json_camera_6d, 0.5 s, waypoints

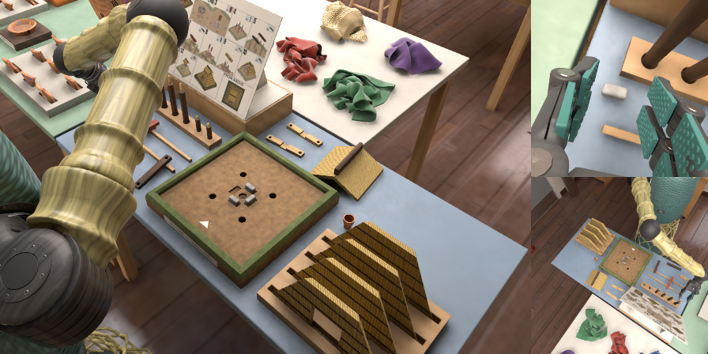R -432 -267 1425, 39 21 89, 76 47 -45, 48. Base. Camera 877, 0 -70 -72
{"arm": {"position": [-0.432, -0.267, 1.425], "rotation": [0.515, -0.857, -0.021, 0.761, 0.469, -0.449], "gripper": 0.048}, "base": [0.000, 0.000, 0.000]}

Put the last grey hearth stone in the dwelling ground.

{"arm": {"position": [-0.415, -0.258, 1.462], "rotation": [0.500, -0.866, -0.014, 0.776, 0.455, -0.438], "gripper": 0.048}, "base": [0.000, 0.000, -0.001]}
